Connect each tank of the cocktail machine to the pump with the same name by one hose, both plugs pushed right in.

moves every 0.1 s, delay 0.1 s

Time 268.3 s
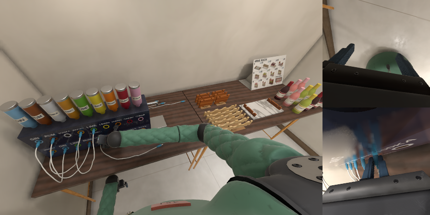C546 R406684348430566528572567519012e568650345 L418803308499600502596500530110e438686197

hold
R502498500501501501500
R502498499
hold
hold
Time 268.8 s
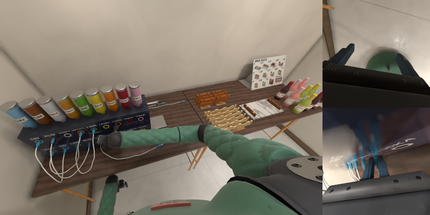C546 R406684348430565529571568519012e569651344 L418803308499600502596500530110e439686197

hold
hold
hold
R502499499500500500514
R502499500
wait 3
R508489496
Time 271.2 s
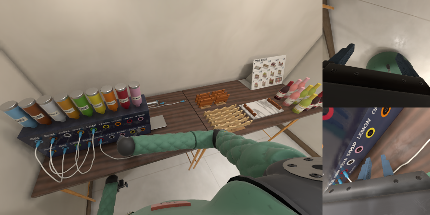C546 R451677345479582553588540474026e586654338 L417802308499600502596500530110e438686197

R531501500498515492500
R531501500497516494500
R531504500496516495500e506506490
R530506501495516495500
R524506501496513495500e505499500
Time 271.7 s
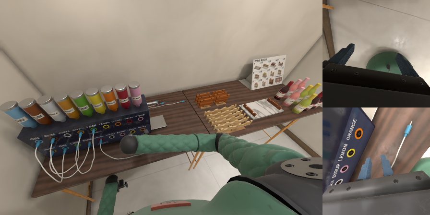C546 R469679346506586550581525447026e589657333 L417803308499600502596500530110e438686197

R519506500497511496500e505485517
R516505500498509497500e504463541
R519507501497511497500e504454548
R524508502495514496500e504455544
R526510501494515495500e504465531
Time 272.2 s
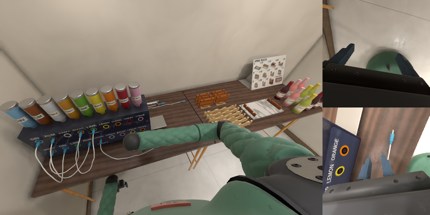C546 R479683347522588543569517430026e592645345 L417803308499600502596500530110e438686197

R526511500495516495500e504471522
R525512500495516495500e505479514
R524513501495515495500e506486508
R520511502495513496500e506491505
R514507501496510497500e504493504
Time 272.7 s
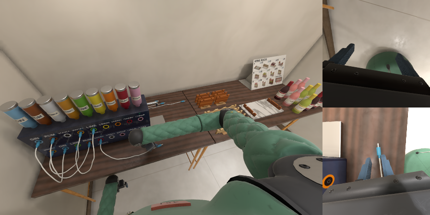C546 R491691349540588526548504412026e595632355 L417803308499600502596500530110e438686197

R509504500498506498500
hold
hold
hold
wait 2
R498499499
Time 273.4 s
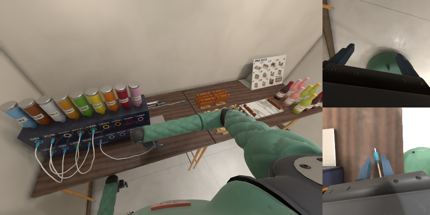C546 R494692350543588520541501409026e597630356 L417803308499600502596500530110e438686197

hold
hold
hold
R501500499
R502502500
R503503501500501500500
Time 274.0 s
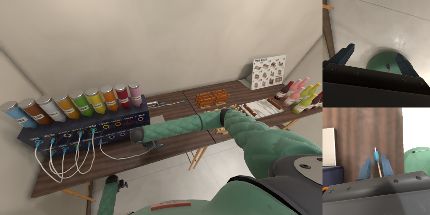C546 R494693349543588520541501409026e596630356 L417803308499600502596500530110e438686197

R504504501
R504504501
R503504501
R503504500e501498502
R503504499
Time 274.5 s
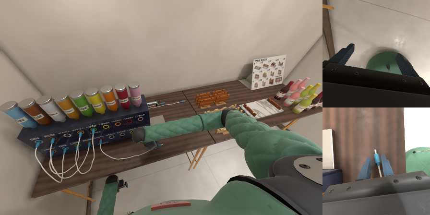C546 R496695351543588520540501408026e598630355 L417803308499600502596500530110e438686197

R502503499
R501503500
R500504500
R500504499
R500504499
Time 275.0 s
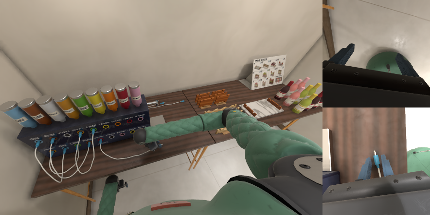C546 R497698351543588520540501409026e599630355 L417802308499600502596500530110e438686196

R500504500
R500505499
R499505499
R499504498
R499502498
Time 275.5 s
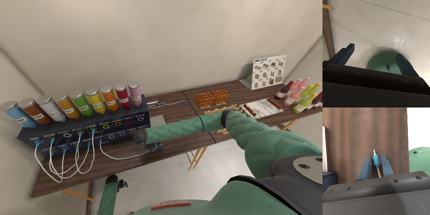C546 R497701351543588520540501408026e598631354 L417802308499600502596500530110e438686196

hold
R500499499
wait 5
R500498499500500500474
hold
hold
hold
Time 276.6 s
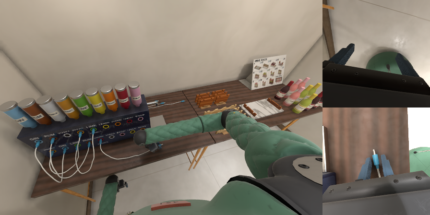C546 R497701351543588520540501409019e598632354 L417802308499600502596500530110e438686196

hold
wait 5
R498489499500496500500
R495479500500491500500
R493472501501487500500
R492470501500484500500e496481515
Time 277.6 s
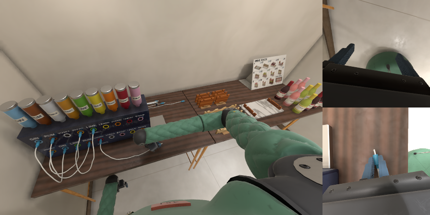C546 R496697351542588523546501411013e598630355 L417802308499600502596500530110e438686196

R490471501500483500500
R489475501500484499500
R487478500500483499500e491481514
R485480500500483500500
R483480500500482500500
